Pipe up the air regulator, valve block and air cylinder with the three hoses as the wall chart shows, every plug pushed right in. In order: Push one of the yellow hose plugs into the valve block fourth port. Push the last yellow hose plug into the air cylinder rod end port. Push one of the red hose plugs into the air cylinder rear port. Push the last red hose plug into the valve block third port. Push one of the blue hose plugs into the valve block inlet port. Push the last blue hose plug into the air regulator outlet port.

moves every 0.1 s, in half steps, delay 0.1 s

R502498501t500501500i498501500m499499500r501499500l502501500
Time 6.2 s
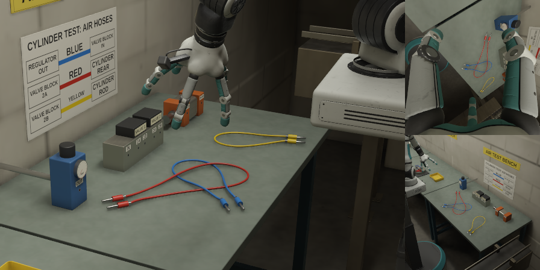C523 R496617578477591535525471592158t500410647i585472647m553573647r447573647l415472647e579494594

Rt500506501i493502502m496494502r504494502l507502502
Rt500529507i477507506m486481506r514481506l523507506
Rt500538507i477507505m486481505r514481505l523507505
Rt500538504i477508504m486481504r514481504l523508504
Rt500525499i477508501m486481501r514481501l523508501
Rt500516497i477508499m486481499r514481499l522507499
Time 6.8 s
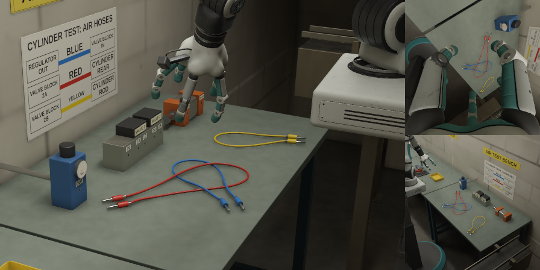C523 R496617578477591535525471592099t500452654i559481653m537551653r463551653l441481653e579494594

Rt500511496i478507498m487482499r514481498l520507499
Rt500512494i483505496m489485498r514481495l518506498
Ri488504496m490487498r513482494l516505498
Ri492503496m490487497r513482492l516505497
Rm491487497r512483490l515505496
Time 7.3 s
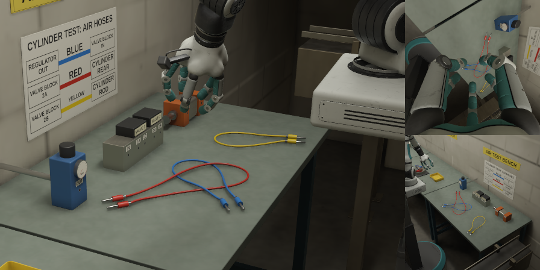C523 R496617578477591535525471592043t500471647i531490649m519526651r484522647l470490651e579494594

Rm491487496r512484489l514505496
Rr511485487
Ri499500500r510486487
R503498504r509487486
R504498505r508488484l501500500
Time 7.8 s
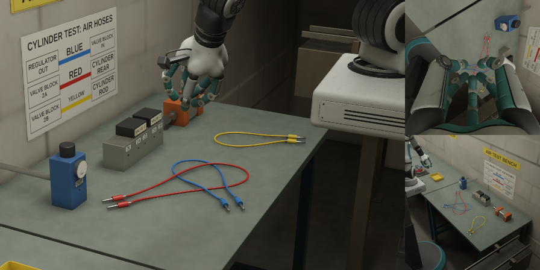C523 R496617578477591535525471592014t500472646i528491647m509512647r501498630l486496646e579494594

Rr508489483
R503498502r507491482
Rr505493483
Rr503496486
R502498505498502499500r501498489
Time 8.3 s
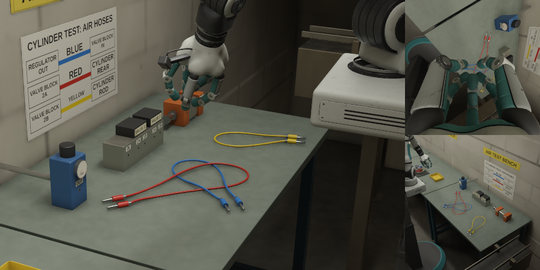C523 R497617578477591535525471592026t500472646i527491647m508512646r512484604l487496646e580494594

R498500515496508500500r500500491
R496504528490514501500
R493508537484520500500
R492508543479524500500
R491508548479528500500
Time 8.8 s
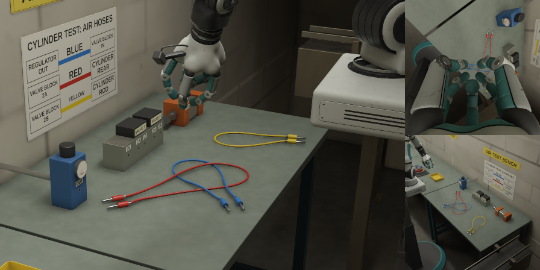C523 R495618584482594529537479591026t500472646i527491647m508512646r512483594l487496646e579494597

R491508548480528503500
R492510546479528504500
R493510544479528504500
R493508544481528505500
R493508544481530505500
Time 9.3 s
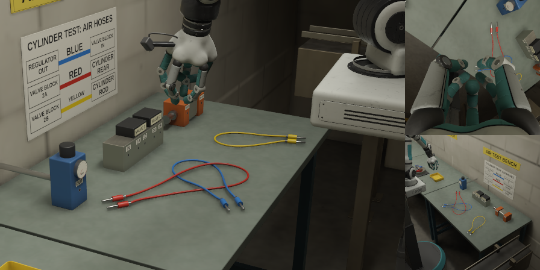C523 R492621596485598514560498580026t500472646i527491647m508512646r512483594l487496646e578494602

R496508544481530505500
R496508544482528508500
R496510544483528509500
R497510542485530510500
R497510542485530510500
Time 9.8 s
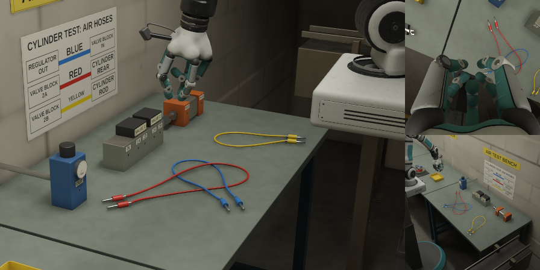C523 R490624608481598501580515558026t500472646i527491647m508512646r512483594l487496646e577494607

R497508542485530510500
R497510542487530511500
R498512540487530511500
R498510540489532512500
R499510543490532513500
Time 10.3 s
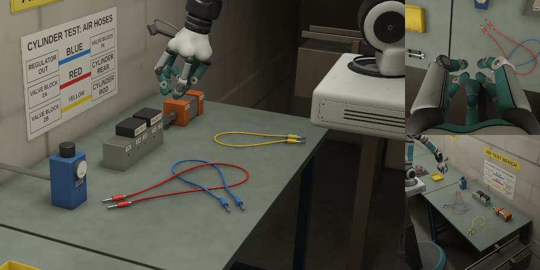C523 R488627618471595495591530530026t500472646i527491647m508512646r512483594l487496646e576494610

R501512544491532511500
R499512543491532511500
R499514543496532511500
R500514546499534511500
R502514545500534509500
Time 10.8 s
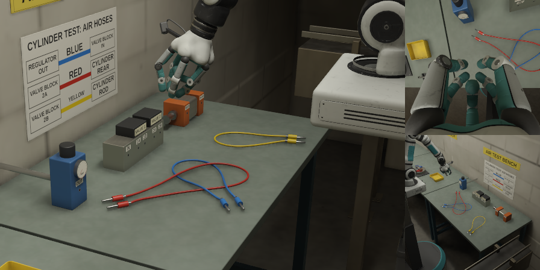C523 R486631631460591499591540498026t500472646i527491647m508512646r512483594l487496646e574495614

R502516545501534507500
R502516545501534507500
R502518545501534507500
R505520544502534508500
R507520545502536508500
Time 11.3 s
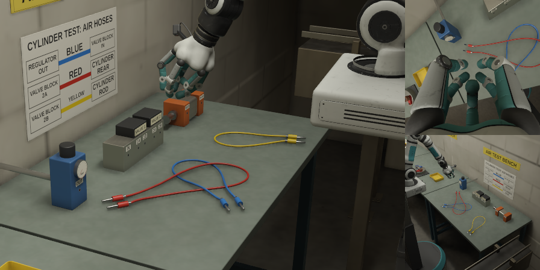C523 R486636643455588513583547469026t500472646i527491647m508512646r512483594l487496646e569497617

R511520545502536508500
R511522545502534508500
R512524544501534510500
R513524542502534508500
R516524541505534507500
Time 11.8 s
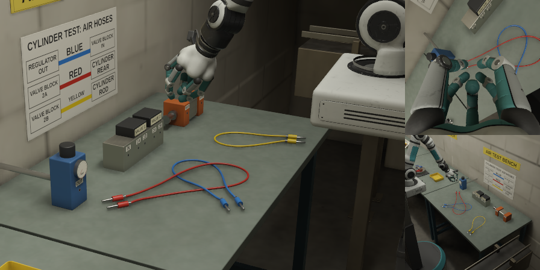C523 R488642656455584529564553444026t500472646i527491647m508512646r512483594l487496646e562501620

R519526540507534504500
R518526538509532500500
R517524535510530499500
R515518527507524499500
R513510517505514498500
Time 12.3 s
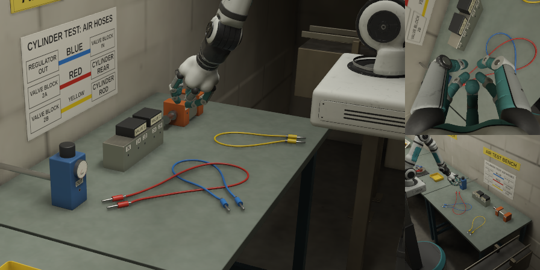C523 R492650667465581547544558432026t500472646i527491647m508512646r512483594l487496646e554506623

R509504508503508499500
R503500502
hold
hold
B500499500
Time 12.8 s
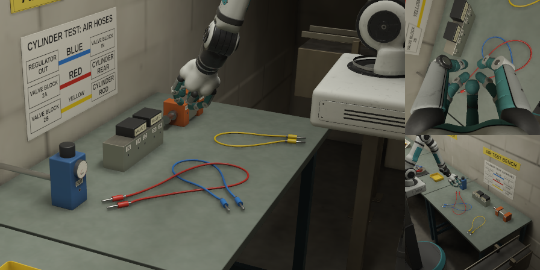C523 R493651668468580550541559431026t500472646i527491647m508512646r512483594l487496646e552507623

B499493500
B498482500
B496469500
B495459500
B494451500
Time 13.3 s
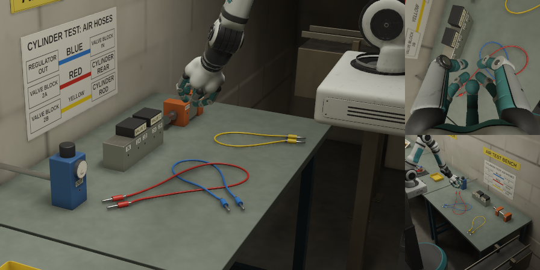C523 R499651679468580550541559431026t500472646i527491647m508512646r512483594l487496646e559507634

B493445500
B493442500
B493443500
B493445500
B494450500
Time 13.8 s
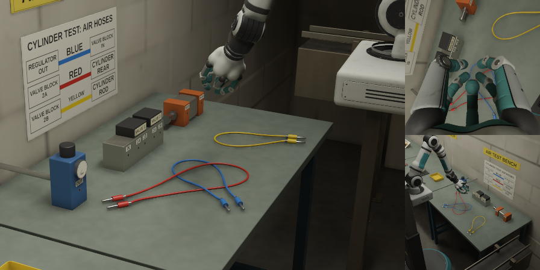C523 R514651707468580550541559431026t500472646i527491647m508512646r512483594l487496646e573507662

B495457500
B496467500
B497478500
B499490500
hold
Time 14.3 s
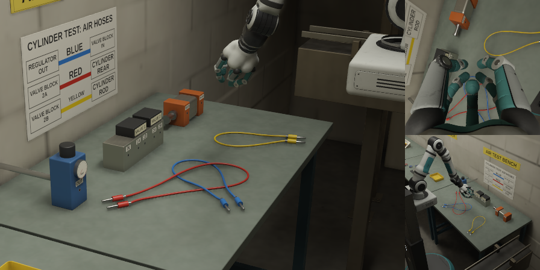C523 R521651722468581550541559430026t500472646i527491647m508512646r512483594l487496646e580507676

hold
hold
hold
hold
hold
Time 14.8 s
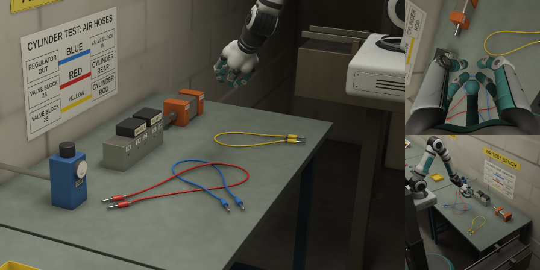C523 R521651721468580550541559431026t500472646i527491647m508512646r512483594l487496646e580507676

hold
hold
R516512516
R531524531500502500500
R537532539504514497500
R537536539508524493500
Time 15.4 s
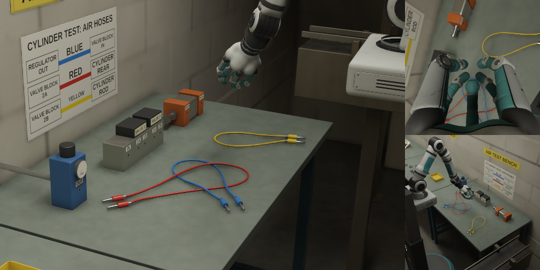C523 R525654726469580551539560430026t500472646i527491647m508512646r512483594l487496646e578510680

R535534536511530492500
R532530532512532491500
R529528530512532491500
R527526529510532490500
R525524528510532490500
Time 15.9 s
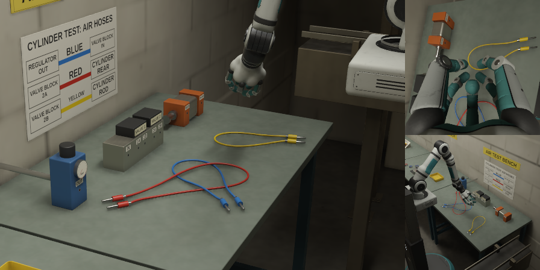C523 R534663736493576565524564427026t500472646i527491647m508512646r512483594l487496646e567520683

R525524525510532490500
R523524524509532489500
R521520523508532491500
R519518522505532491500
R519520524504534493500
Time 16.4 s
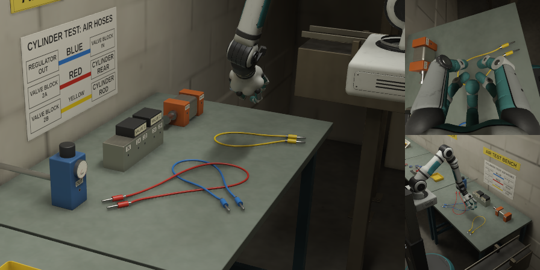C523 R540670743521570569507569428026t500472646i527491647m508512646r512483594l487496646e560531687

R519520524503534495500
R518518521501534494500
R518516521500534496500
R517516523497534496500
R517516523497534498500
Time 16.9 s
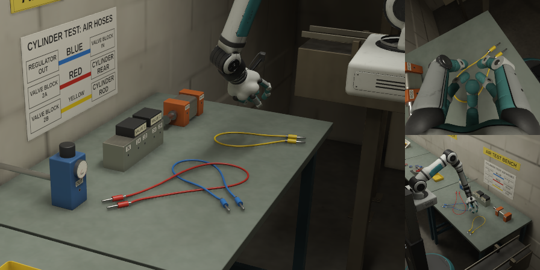C523 R545675749546567558487570429026t500472646i527491647m508512646r512483594l487496646e556542694

R518516521497534498500
R518516521494534499500
R517516523493534501500
R519516524492534502500
R519516522492534502500
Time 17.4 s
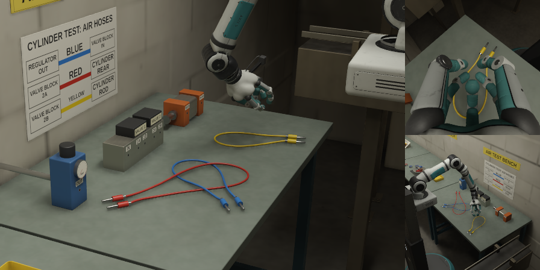C523 R550680754562569536465566434026t500472646i527491647m508512646r512483594l487496646e558551704

R519516522492532502500
R519516524491532504500
R519518524490532506500
R521518523490532506500
R523518524490530506500
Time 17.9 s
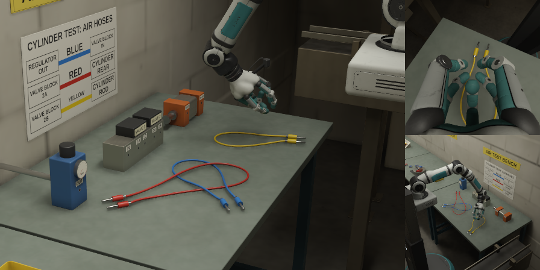C523 R555686760567574509443559443026t500472646i527491647m508512646r512483594l487496646e562560715

R521518523489528508500
R519518520492522507500
R515514513495512504500
R509506505
R504500500500502500500
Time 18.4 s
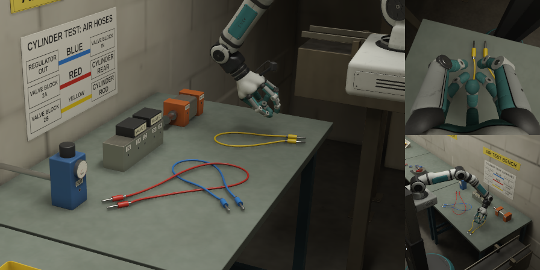C523 R559690765563577490430552451026t500472646i527491647m508512646r512483594l487496646e567567722

hold
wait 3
R501498498
R499498497
hold
hold
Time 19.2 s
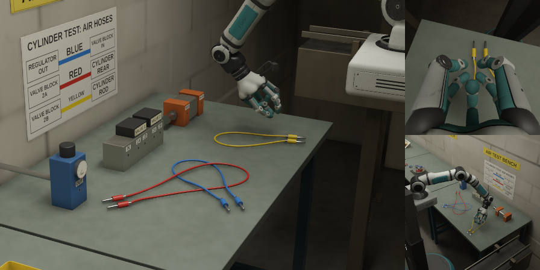C523 R559690765564577490430552451026t500472646i527491647m508512646r512483594l487496646e567567722

hold
R519512495500500496500
R536528488499500490500
R545540486497502485500
R546544487498502483500
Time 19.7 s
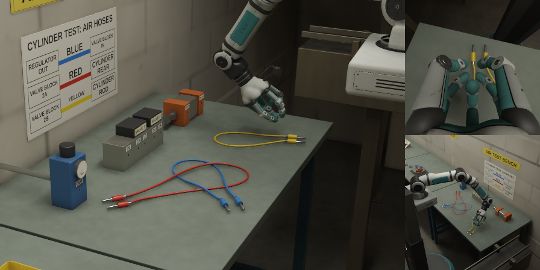C523 R565696763569572489433556451026t500472646i527491647m508512646r512483594l487496646e567572723

R538542489498502483500
R527534492498502487500
R517528494499500493500
R511522497
R506518497
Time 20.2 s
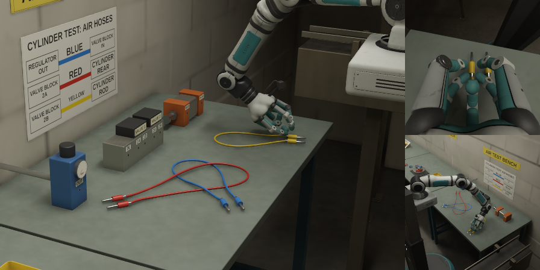C523 R572705761575564487439562451026t500472646i527491647m508512646r512483594l487496646e568584723

R505514498500500500500
R504508497
hold
hold
hold
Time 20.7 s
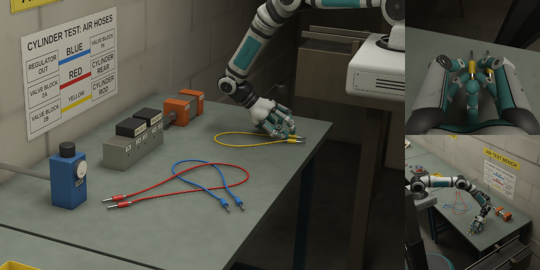C523 R573707761576564487439562451026t500472646i527491647m508512646r512483594l487496646e568586723

hold
R501500498500498500500
R501502498500496500500
hold
hold
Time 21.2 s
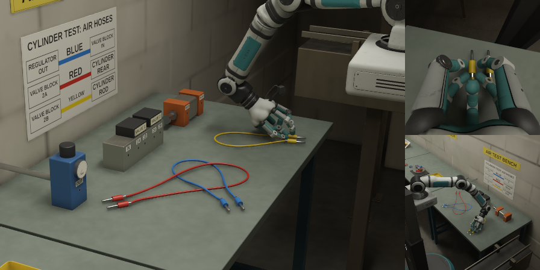C523 R572708761576564488440562450026t500472646i527491647m508511646r512483594l487496646e568587723

hold
Rm493491496l511504496
Rm490487492l516505492
Rm490487491l516505491
Rm488485487l518508487
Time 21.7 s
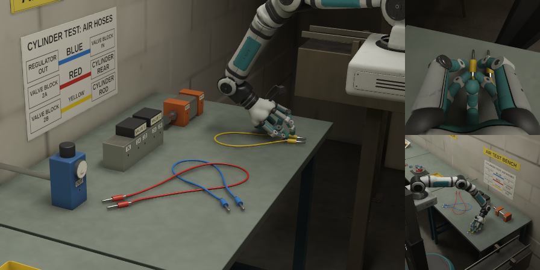C523 R572708761576564488440562450023t500472646i527491647m507507645r512483594l491495646e568587723

Rm487487488
Rl516510488
Rm487489489
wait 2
R503496499
R503492499
